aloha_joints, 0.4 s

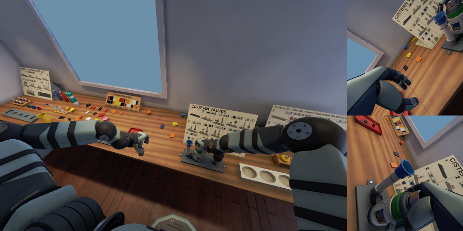R joints 114 4 29 101 10 17 -31, 519 -27 121, -1 -1 -100, 85 53 -1, 65, tips 13 0 104, 18 78 105, 3 78 105, -11 78 102. L joints 129 71 40 135 49 30 -43, 420 275 192, 0 0 -100, -100 8 0, 28, tips 13 -19 105, 20 -59 105, 5 -60 105, -8 -34 55. Torso joints 836. Base. Head 16 44. Camera 134 25 753, 69 20 -70, 28 -96 0
[2.245, 1.241, 0.705, 2.361, 0.856, 0.522, -0.742, 0.34, 0.013, -0.019, 0.105, 0.020, -0.059, 0.105, 0.005, -0.060, 0.105, -0.008, -0.034, 0.055, 1.996, 0.071, 0.499, 1.764, 0.172, 0.299, -0.547, 0.81, 0.013, 0.000, 0.104, 0.018, 0.078, 0.105, 0.003, 0.078, 0.105, -0.011, 0.078, 0.102, 0.836, 0.000, 0.000, 0.000, 0.280, 0.767]

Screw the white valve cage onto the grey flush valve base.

[2.247, 1.243, 0.705, 2.363, 0.858, 0.521, -0.742, 0.34, 0.012, -0.019, 0.105, 0.020, -0.059, 0.105, 0.005, -0.060, 0.105, -0.008, -0.034, 0.055, 1.983, 0.120, 0.418, 1.689, -0.072, 0.089, -0.916, 0.61, 0.012, 0.009, 0.104, 0.018, 0.072, 0.105, 0.003, 0.071, 0.105, -0.011, 0.070, 0.102, 0.835, 0.000, 0.000, 0.000, 0.279, 0.767]
